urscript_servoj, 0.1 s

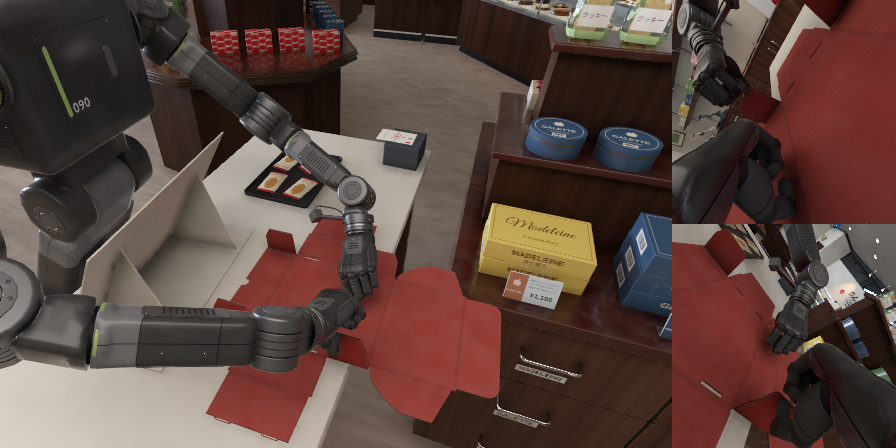R joints 58 35 -80 64 127 -39 -98, 550 -121 866, 32 23 -92, 2 97 25, 0, tips 15 28 103, 20 33 76, 6 43 74, -10 40 66, -21 39 60. L joints 44 14 -55 52 92 -44 -94, 553 19 802, 35 -19 -92, 2 98 -20, 0, tips 15 -26 104, 19 -33 76, 6 -44 74, -10 -40 66, -22 -39 59. Torso joints 390. Base. Camera 667 -560 1470, -22 75 -62, 96 29 1
servoj([1.0172, 0.6119, -1.4027, 1.1226, 2.2111, -0.6868, -1.7068]) # right
rq_move(255) # right
set_thumb([0.015, 0.028, 0.103]) # right
set_index([0.020, 0.033, 0.076]) # right
set_middle([0.006, 0.043, 0.074]) # right
set_ring([-0.010, 0.040, 0.066]) # right
set_little([-0.021, 0.039, 0.060]) # right
servoj([0.7697, 0.2481, -0.9577, 0.8998, 1.6080, -0.7711, -1.6330]) # left
rq_move(255) # left
set_thumb([0.015, -0.026, 0.104]) # left
set_index([0.019, -0.033, 0.076]) # left
set_middle([0.006, -0.044, 0.074]) # left
set_ring([-0.010, -0.040, 0.066]) # left
set_little([-0.022, -0.039, 0.059]) # left
set_torso([0.390])
set_base([0.000, 0.000, 0.0000])

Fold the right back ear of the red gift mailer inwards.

servoj([1.0077, 0.5135, -1.4646, 1.0517, 2.2089, -0.6162, -1.7163]) # right
set_thumb([0.017, 0.024, 0.106]) # right
set_index([0.019, 0.033, 0.076]) # right
set_middle([0.006, 0.043, 0.075]) # right
set_ring([-0.010, 0.040, 0.065]) # right
servoj([0.7592, 0.2317, -0.9399, 0.8583, 1.6393, -0.7800, -1.6900]) # left
set_thumb([0.017, -0.024, 0.107]) # left
set_index([0.019, -0.034, 0.076]) # left
set_little([-0.021, -0.039, 0.060]) # left
set_torso([0.388])
set_base([0.000, 0.000, 0.0002])
